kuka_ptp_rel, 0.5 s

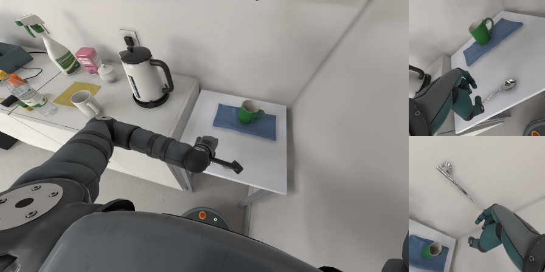R joints 125 -3 -85 59 -117 98 -122, 539 21 507, 27 -24 -93, 94 -12 31, 22, tips 15 21 124, 15 72 125, 7 43 74, -10 41 66, -22 39 59. L joints 54 36 -94 130 15 -93 94, 347 59 64, 0 0 -100, -100 0 0, 10, tips 17 -29 106, 18 -65 108, 6 -43 74, -10 -40 66, -22 -39 60. Torso joints 718. Camera 121 20 593, 50 14 -86, 27 -96 0

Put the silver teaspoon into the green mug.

R: GRIP(21.9)
L: PTP_REL {A1 -5.67, A2 -1.35, A3 -3.17, A4 -8.15, A5 -7.43, A6 6.71, A7 1.35}
L: GRIP(9.4)
